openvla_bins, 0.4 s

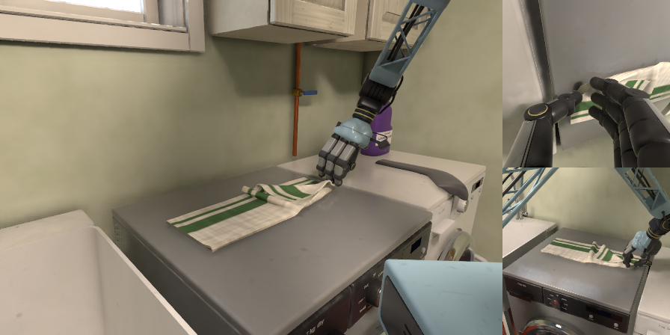R 248 24 919, -40 90 17, -67 -16 -73, 14, tips 0 -19 175, 30 14 177, 0 18 178, -30 16 177. Camera 326, 0 -96 -28

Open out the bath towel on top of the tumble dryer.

128 128 128 128 128 128 51 128 127 128 128 132 129 128 129 128 128 130 128
